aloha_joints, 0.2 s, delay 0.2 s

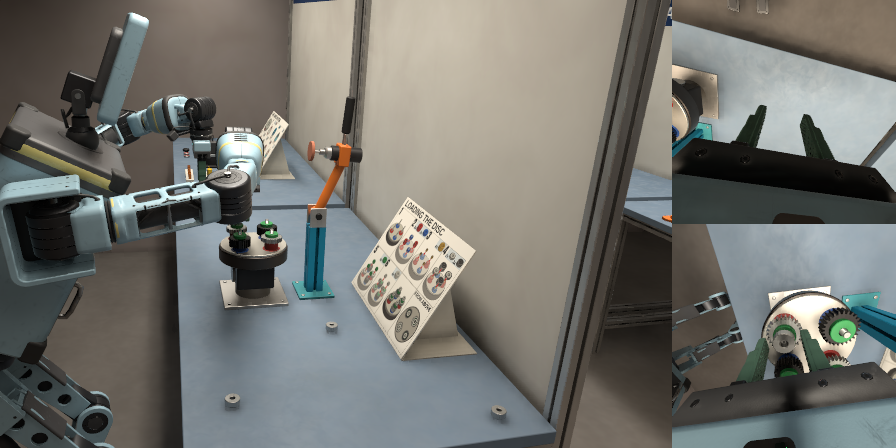R joints 124 1 -80 78 -86 101 -11, 487 63 213, -2 0 -100, 100 -2 -2, 45. L joints 132 63 -82 112 -76 106 -137, 445 327 254, 0 -1 -100, 13 99 -1, 48. Torso joints 390. Base. Camera 119 -1413 719, 39 86 -32, 92 -39 6
[2.312, 1.107, -1.439, 1.950, -1.326, 1.848, -2.385, 0.44, 2.160, 0.010, -1.391, 1.353, -1.493, 1.770, -0.188, 0.41, 0.390, 0.000, 0.000, 0.000]

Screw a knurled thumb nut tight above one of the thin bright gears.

[2.312, 1.107, -1.439, 1.950, -1.326, 1.848, -2.385, 0.44, 2.160, 0.009, -1.391, 1.353, -1.493, 1.770, -0.189, 0.32, 0.390, 0.000, 0.000, 0.000]
